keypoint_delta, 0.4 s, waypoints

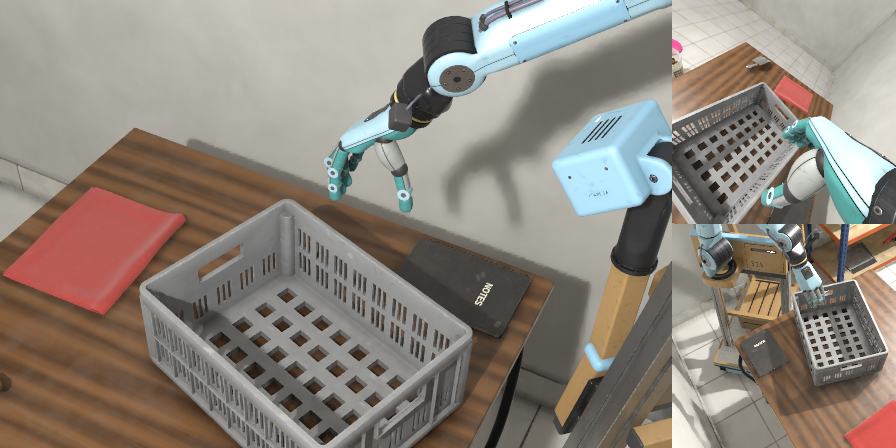R 61 847 987, 9 98 -18, -89 16 43, 84, tips 15 -2 124, 21 97 125, 4 98 125, -12 96 121, -27 96 107. Camera 1935, 1 67 74, 100 -2 0

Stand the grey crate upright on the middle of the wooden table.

R432542466521493530532498457t500513501i500492501m500495500r500495500l500497501
